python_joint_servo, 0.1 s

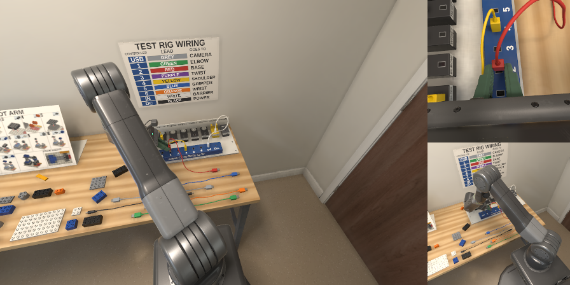R joints -27 63 76 -38 67 141, 609 77 80, -1 -63 -77, -100 1 0, 16. Torso joints 530. Base. Head -12 44. Camera -87 -16 755, 70 -15 -70, -21 -98 0
arm.servo_j([-0.464, 1.094, 1.331, -0.660, 1.163, 2.458])
arm.gripper.move(0.016)
torso.move(0.530)
base.move(0.000, 0.000, 0.000)
head.move(-0.209, 0.769)

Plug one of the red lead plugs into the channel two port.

arm.servo_j([-0.463, 1.105, 1.328, -0.663, 1.156, 2.463])
arm.gripper.move(0.000)
head.move(-0.207, 0.767)
